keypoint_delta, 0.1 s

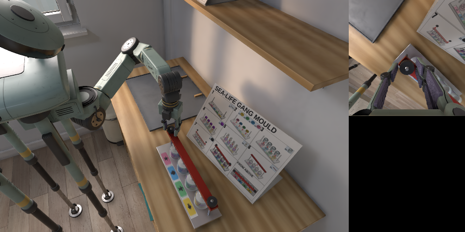R -19 709 615, 0 100 0, 92 0 -40, 43. Base. Camera 853, -1 72 70, 100 1 0

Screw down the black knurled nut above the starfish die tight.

R500500500515499475486499525 B500500500
